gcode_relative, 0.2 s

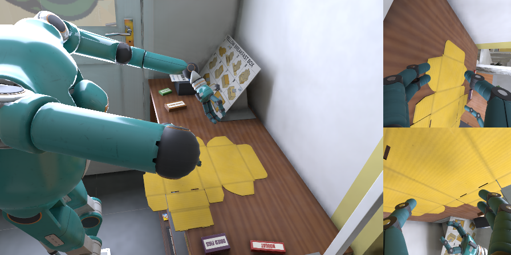R 432 -17 833, 35 46 -82, -74 67 6, 110, tips 0 -64 145, 12 63 147, -12 63 147. L 628 178 851, 42 -71 -57, 11 -58 80, 60, tips 0 40 146, 12 -37 147, -12 -37 147. Base. Camera 241 -733 1533, 23 76 -61, 97 -22 8

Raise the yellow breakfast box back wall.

T1 G91 G1 X-2.6 Y7.3 Z-2.4 A-1.9 B-1.6 C4.8 S110.6
T2 G91 G1 X5.9 Y-0.4 Z-0.8 A-3.3 B2.7 C1.8 S60.1
